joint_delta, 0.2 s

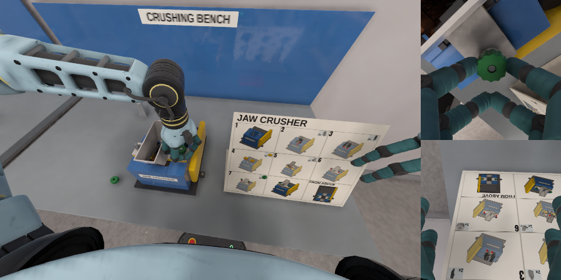R joints 90 99 -56 131 114 -115 -53, 284 -369 270, 0 0 -100, 0 100 0, 112, tips 19 -66 131, 19 66 131, -19 66 131, -19 -66 131. L joints -54 140 68 127 -66 76 37, 346 103 183, 0 0 -100, 75 -66 0, 21, tips 19 20 129, 19 -18 130, -19 -5 125, -19 5 125. Torso joints 630. Camera 127 5 542, 60 5 -80, 9 -100 0

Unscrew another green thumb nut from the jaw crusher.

R500501500500500500500500t500500500i500500500r500500500 L514514486490511489608486t500472487i500540474m500525484r500476484
